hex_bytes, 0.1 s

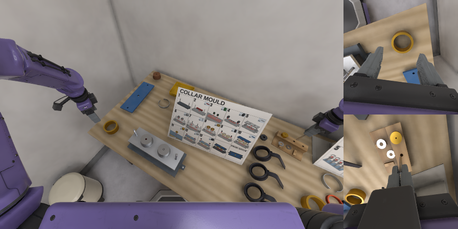R 672 584 302, 0 100 0, 71 0 70, 7. L -379 536 378, -1 100 0, -51 0 86, 69. Base. Head 0 55. Camera 1518, 0 82 57, 100 0 0

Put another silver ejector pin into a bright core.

86876273A7FA8017E6FFF80080080080080080044F800800800800800
